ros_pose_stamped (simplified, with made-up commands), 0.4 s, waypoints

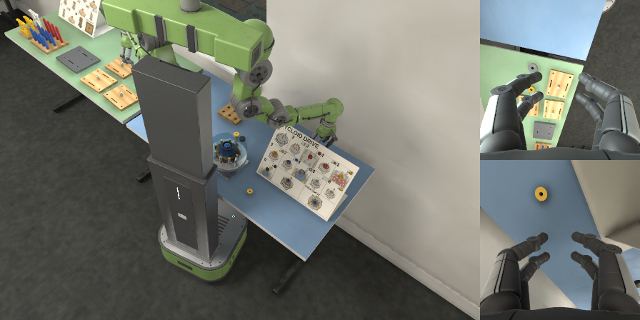R 402 -471 116, 0 1 -100, -73 68 0, 36, tips 19 -26 147, 18 26 147, -18 26 147, -18 -26 146. L 281 519 350, 1 0 -100, -100 6 -1, 56, tips 19 36 146, 18 -36 146, -18 -36 146, -18 36 146. Base. Camera -868 -589 1462, 57 25 -78, 44 -90 4
right_pose: {position: {x: 0.4022, y: -0.4711, z: 0.1162}, orientation: {x: -0.398, y: 0.918, z: 0.004, w: 0.004}}
right_gripper: {position: 0.0359}
right_thumb: {thumb_x: 0.0185, thumb_y: -0.0257, thumb_z: 0.1466}
right_index: {index_x: 0.0184, index_y: 0.0262, index_z: 0.1467}
right_middle: {middle_x: -0.0184, middle_y: 0.0261, middle_z: 0.1466}
right_ring: {ring_x: -0.0184, ring_y: -0.0257, ring_z: 0.1465}
left_pose: {position: {x: 0.2814, y: 0.5185, z: 0.3499}, orientation: {x: -0.684, y: 0.730, z: -0.002, w: 0.003}}
left_gripper: {position: 0.0558}
left_thumb: {thumb_x: 0.0188, thumb_y: 0.0359, thumb_z: 0.1461}
left_index: {index_x: 0.0184, index_y: -0.0358, index_z: 0.1462}
left_middle: {middle_x: -0.0184, middle_y: -0.0362, middle_z: 0.1464}
left_ring: {ring_x: -0.0184, ring_y: 0.0361, ring_z: 0.1462}
base: {forward: 0.0000, left: 0.0000, turn_left: 0.000}

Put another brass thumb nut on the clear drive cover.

right_pose: {position: {x: 0.3804, y: -0.5448, z: 0.0683}, orientation: {x: -0.547, y: 0.837, z: 0.002, w: 0.001}}
right_gripper: {position: 0.0360}
right_thumb: {thumb_x: 0.0185, thumb_y: -0.0258, thumb_z: 0.1466}
right_index: {index_x: 0.0184, index_y: 0.0256, index_z: 0.1469}
right_middle: {middle_x: -0.0184, middle_y: 0.0265, middle_z: 0.1465}
right_ring: {ring_x: -0.0184, ring_y: -0.0258, ring_z: 0.1464}
left_pose: {position: {x: 0.2814, y: 0.5180, z: 0.3501}, orientation: {x: -0.684, y: 0.730, z: -0.002, w: 0.003}}
left_gripper: {position: 0.0561}
left_thumb: {thumb_x: 0.0188, thumb_y: 0.0361, thumb_z: 0.1461}
left_index: {index_x: 0.0184, index_y: -0.0361, index_z: 0.1463}
left_middle: {middle_x: -0.0184, middle_y: -0.0365, middle_z: 0.1464}
left_ring: {ring_x: -0.0184, ring_y: 0.0364, ring_z: 0.1462}
base: {forward: -0.0002, left: 0.0000, turn_left: 0.000}
